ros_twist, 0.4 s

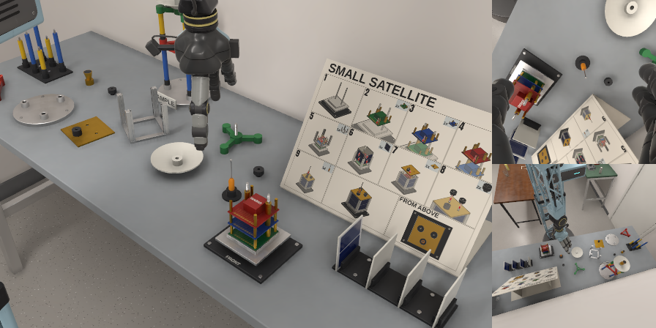R 478 -179 230, 2 -2 -100, 95 31 2, 148, tips 0 -87 177, 30 85 179, 0 85 179, -30 120 161. Base. Camera -328 -623 774, 74 33 -59, 41 -91 0

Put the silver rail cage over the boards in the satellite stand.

twist: {linear: {x: 0.117, y: 0.176, z: -0.043}, angular: {x: 0.02, y: 0.01, z: -0.22}}
gripper: {position: 0.150}
thumb: {thumb_x: 0.000, thumb_y: 0.000, thumb_z: 0.000}
index: {index_x: 0.000, index_y: 0.000, index_z: 0.000}
middle: {middle_x: 0.000, middle_y: 0.000, middle_z: 0.000}
ring: {ring_x: 0.000, ring_y: 0.002, ring_z: -0.003}
cmd_vel: {linear: {x: 0.000, y: 0.000}, angular: {z: 0.000}}
